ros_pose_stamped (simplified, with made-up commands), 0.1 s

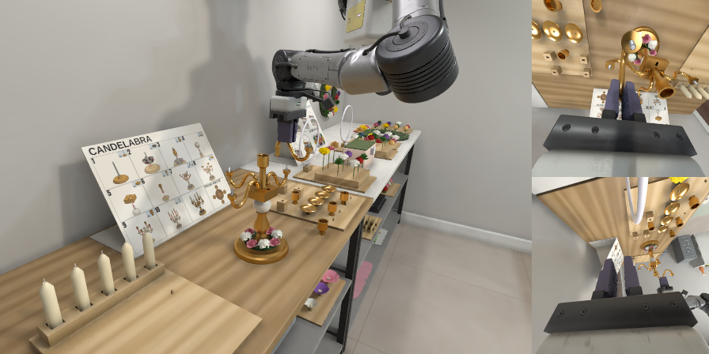R 222 -255 301, 28 50 -82, -86 50 0, 15. L 291 267 290, 2 2 -100, 55 83 2, 9. Base. Camera 333 1071 473, 1 -94 -34, -100 -2 2
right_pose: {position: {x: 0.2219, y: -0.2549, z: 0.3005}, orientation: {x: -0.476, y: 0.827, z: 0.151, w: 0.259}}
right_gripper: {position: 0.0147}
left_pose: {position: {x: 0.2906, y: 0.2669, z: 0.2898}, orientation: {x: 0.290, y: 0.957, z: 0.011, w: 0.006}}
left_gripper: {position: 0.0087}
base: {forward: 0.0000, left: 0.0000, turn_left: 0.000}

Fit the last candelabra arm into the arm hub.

right_pose: {position: {x: 0.2218, y: -0.2552, z: 0.3003}, orientation: {x: -0.476, y: 0.827, z: 0.150, w: 0.259}}
left_pose: {position: {x: 0.2788, y: 0.3043, z: 0.2890}, orientation: {x: 0.298, y: 0.955, z: 0.012, w: 0.007}}
left_gripper: {position: 0.0003}
base: {forward: 0.0000, left: 0.0001, turn_left: 0.000}
